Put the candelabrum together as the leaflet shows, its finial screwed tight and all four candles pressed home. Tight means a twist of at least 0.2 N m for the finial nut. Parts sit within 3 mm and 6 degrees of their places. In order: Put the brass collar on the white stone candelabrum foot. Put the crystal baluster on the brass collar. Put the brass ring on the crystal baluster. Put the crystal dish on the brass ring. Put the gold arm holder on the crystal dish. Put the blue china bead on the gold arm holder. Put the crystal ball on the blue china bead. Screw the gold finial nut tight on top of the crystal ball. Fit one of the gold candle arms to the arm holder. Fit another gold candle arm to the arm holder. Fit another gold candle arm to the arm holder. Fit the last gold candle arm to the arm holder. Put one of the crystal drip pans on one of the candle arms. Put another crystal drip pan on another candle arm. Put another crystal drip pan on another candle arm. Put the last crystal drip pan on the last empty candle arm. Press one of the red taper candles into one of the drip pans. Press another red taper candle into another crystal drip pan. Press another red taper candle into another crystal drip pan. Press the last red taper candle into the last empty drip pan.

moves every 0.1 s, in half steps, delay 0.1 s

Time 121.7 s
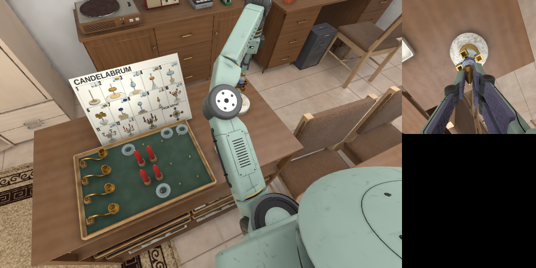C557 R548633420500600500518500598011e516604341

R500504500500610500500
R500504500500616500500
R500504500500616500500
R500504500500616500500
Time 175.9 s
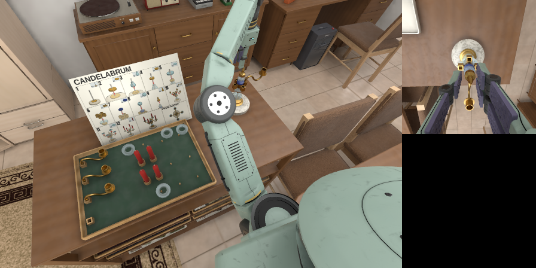C557 R535623412502600505460496592024e503599330

R401524449498500502500
R401526449
R401526449
R403526450496500499500
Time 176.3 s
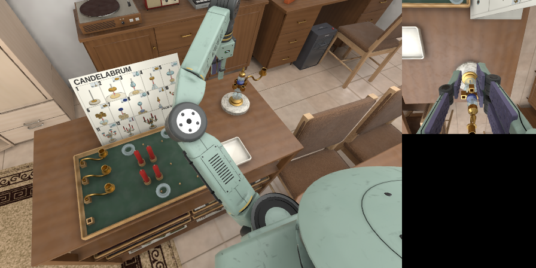C557 R515628401502600505460496592024e487601317

R403524450
R403524450
R401524449498500502503
R401524449
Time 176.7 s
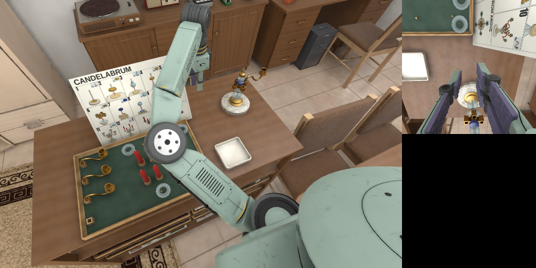C557 R495633391502600504460498592024e477604304

R401524449
R403526450498500500496
R403524450e470526450
R401526449498498502500
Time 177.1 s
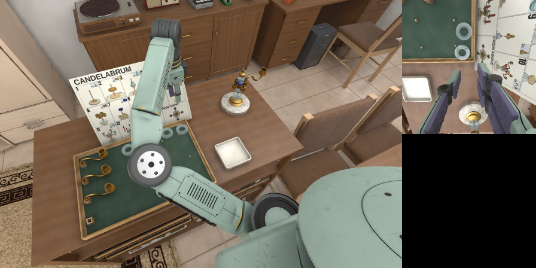C557 R474638380502600503460498592025e470609292

R403524450
R403524450
R401524449
R403526450500500502500
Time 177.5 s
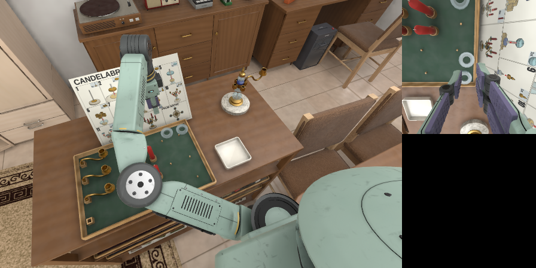C557 R454643369501600502460499592023e465613283

R403526450500500502503
R401524449498500502500
R404524450498500502497
R401526449
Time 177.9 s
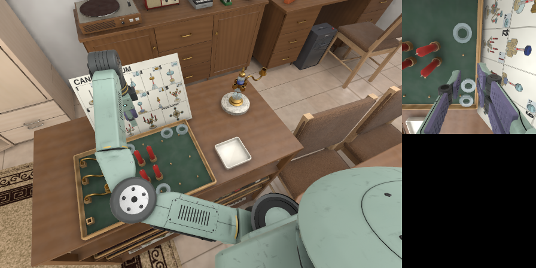C557 R434648359501600501460499592026e463616278

R401526449
R401526449
R401526449
R404528450
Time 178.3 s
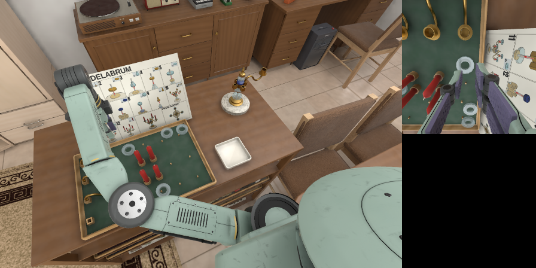C557 R413654348501600501460500592021e462620277

R404532452
R409538455
R421544460497500503500
R444544473
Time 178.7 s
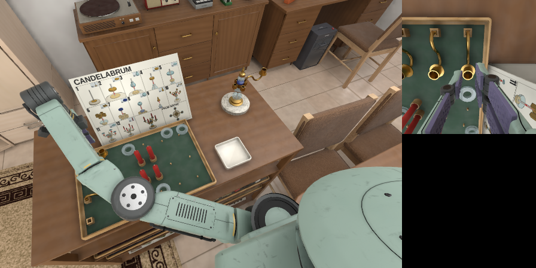C557 R395661338501600501460500592021e462624284

R470540487
R490522498
hold
R500500502
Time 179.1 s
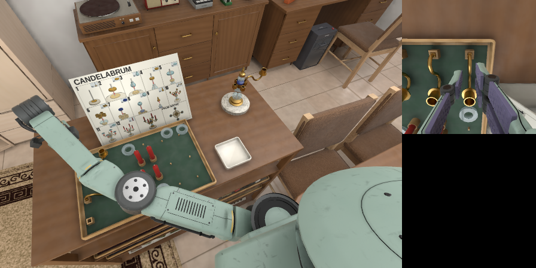C557 R389667335500600500460500592021e462626286

hold
R500504502
R502524502
R502546500
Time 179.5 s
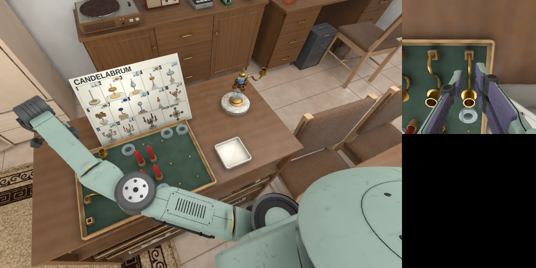C557 R389668335500600500460500592021e461627285

R500554500
R500546500
R502528500
R500512500
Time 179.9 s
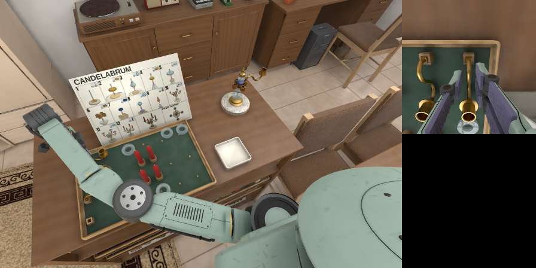C557 R389678335500600500460500592021e460632281

hold
hold
R500500500
R500500500500500500486
hold
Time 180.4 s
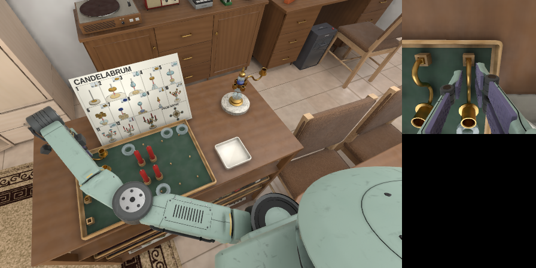C557 R389679335500600500460500592021e460632281

hold
hold
R500500500500500500497
hold
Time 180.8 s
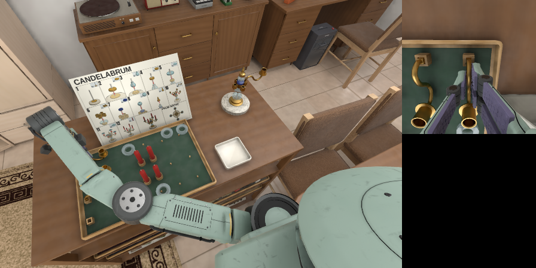C557 R389679335500600500460500592007e460632281

R500488500
R500470500
R500450500
R500442498
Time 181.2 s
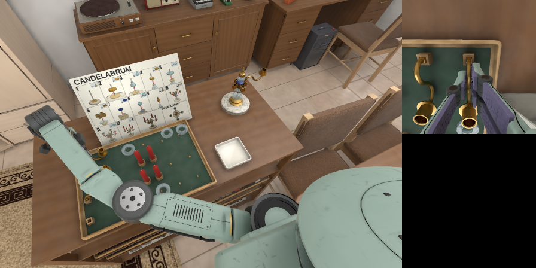C557 R389675335500600500460500592007e460629283

R500454498
R500474500
hold
hold
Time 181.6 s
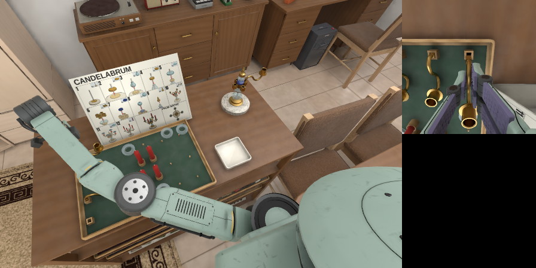C557 R389667335500600500460500592007e461626285

R525494510500504500500
R551488521500508500500
R577480531500514498500
R592478539502516498500
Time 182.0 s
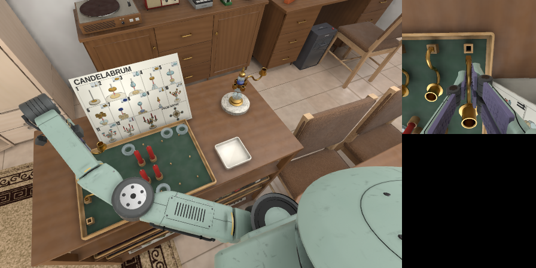C557 R395666338499600500463500593007e461625278

R603476543502520498500e496496460
R605476542500522498500
R605476542501526496500
R605476544501528496500
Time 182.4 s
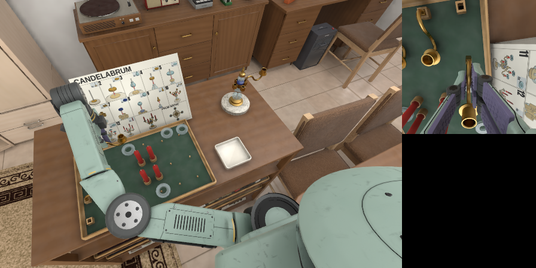C557 R416661347499600500477500597007e461623271

R605476544501530496500
R603476543500530498500
R607476546500532498500
R607474546500532498500
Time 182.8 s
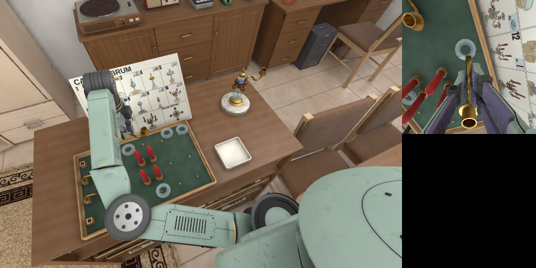C557 R437657356500600501498499600007e461621273

R605476544501534496500
R603478543501534496500
R607476546501536496500
R605476544500536498500
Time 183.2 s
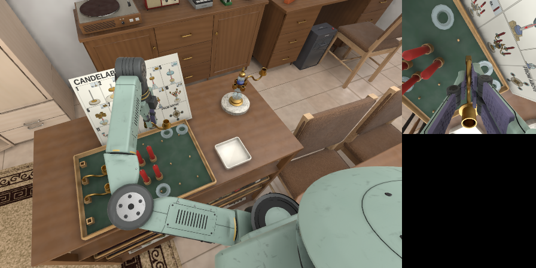C557 R459652365501600501522499598007e463618280

R605474544500536498500
R603476543498534498500
R605476544498536498500e519494564
R603476543500536498500
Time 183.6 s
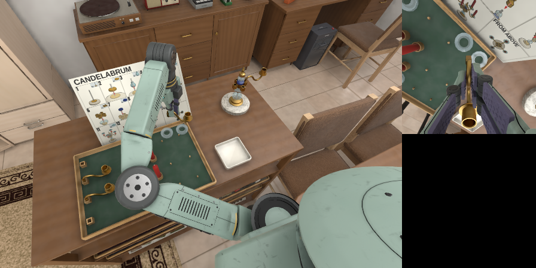C557 R481647374502600500546499589007e466615292

R605476544500534498500
R605476544500532498500
R601478543500532498500
R603478543500532498500
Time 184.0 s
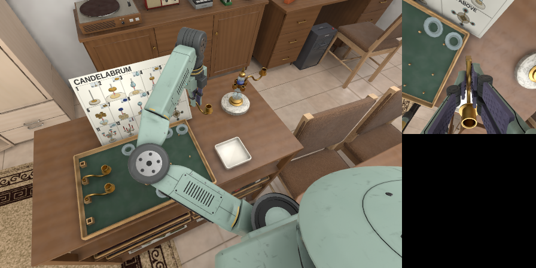C557 R502642384503600499566499575007e473612306

R603480543500530498500
R607482546500530498500
R604484548500528498500
R602486549500524498500
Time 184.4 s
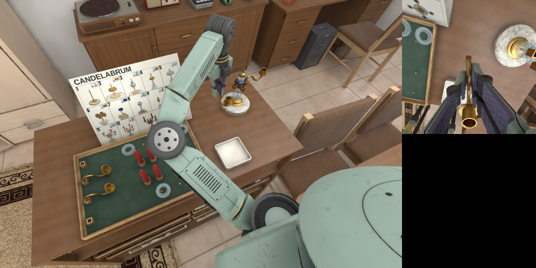C557 R524638393503600498581498558007e484609321

R603490552500524498500
R599498553500522500500
R586504548500516500500
R571510540500512500500
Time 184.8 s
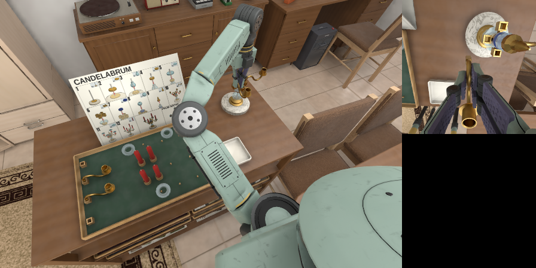C557 R544637404503600497590498544007e500608335

R541516526502508498500
R518520512502504498500
R503522505
R500522500e493518505
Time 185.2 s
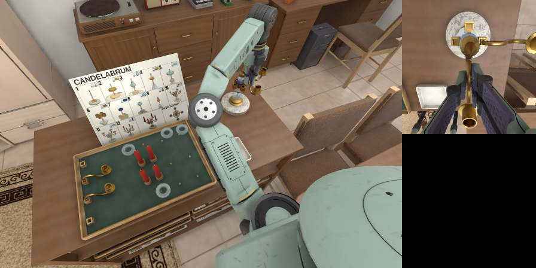C557 R552640409504600497592498540007e504610339

R500520500
R498516500
hold
hold
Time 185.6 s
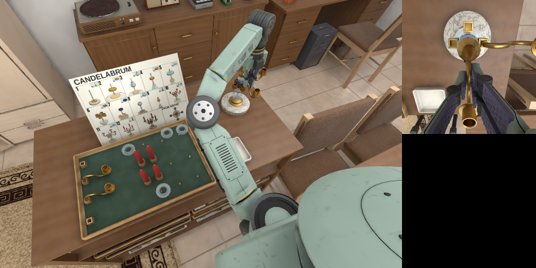C557 R552644409504600498592498540007e503613339

hold
R500508500
R500518500
R500520502
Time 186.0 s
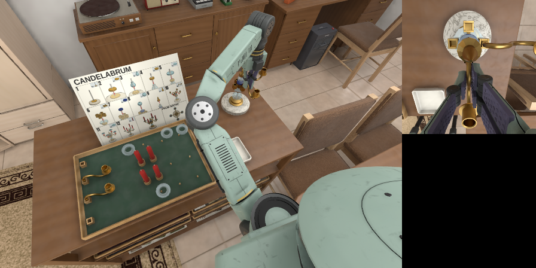C557 R552646409504600498592497540007e502614339

R498514502
R498508500
R500506500500500500517
hold
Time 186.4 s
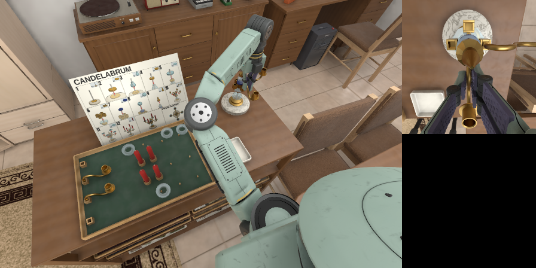C557 R552648409504600498592497540007e502614339

hold
hold
hold
R500500500
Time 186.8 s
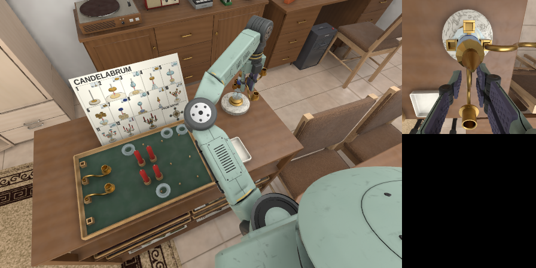C557 R552649409504600498592497540024e502615339

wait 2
R500474500
R500446500
R500422498
R495420497500498500500
